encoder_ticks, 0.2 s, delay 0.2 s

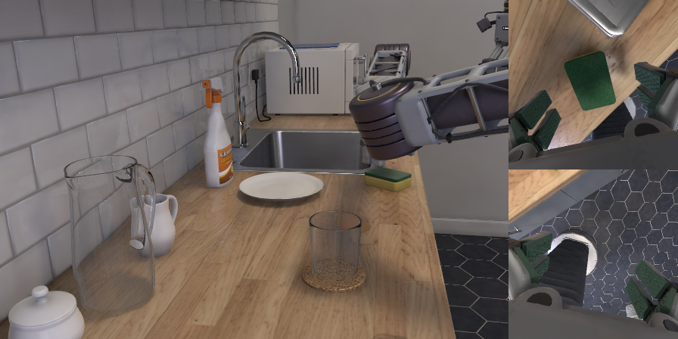R joints 97 42 -79 114 -79 102 -107, 470 -106 240, 0 0 -100, 0 -100 0, 112. L joints 71 22 -68 78 69 -100 59, 646 78 66, 0 0 -100, 16 -99 0, 112. Torso joints 380. Camera -194 934 399, 83 -48 -29, -51 -86 -4
3149,2527,1151,3340,1148,3211,831,112,2851,2301,1279,2931,2830,914,2718,112,380

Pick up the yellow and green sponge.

3149,2527,1151,3340,1148,3211,831,112,2847,2302,1278,2930,2827,918,2716,96,380
